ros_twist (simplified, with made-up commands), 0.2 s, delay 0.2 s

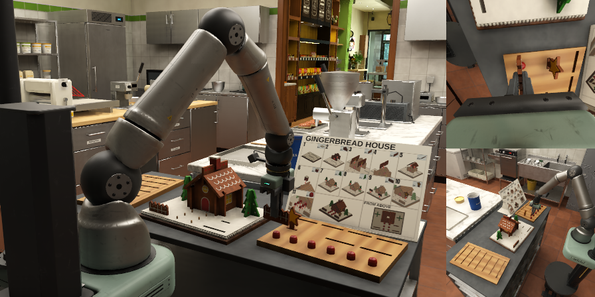R 531 -145 100, 11 5 -99, 99 -12 10, 7. Base. Camera -562 -598 525, 85 49 -20, 50 -87 1

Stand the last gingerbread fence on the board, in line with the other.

twist: {linear: {x: -0.055, y: 0.231, z: -0.001}, angular: {x: 0.05, y: -0.10, z: -0.01}}
gripper: {position: 0.000}
cmd_vel: {linear: {x: 0.000, y: 0.000}, angular: {z: 0.00}}
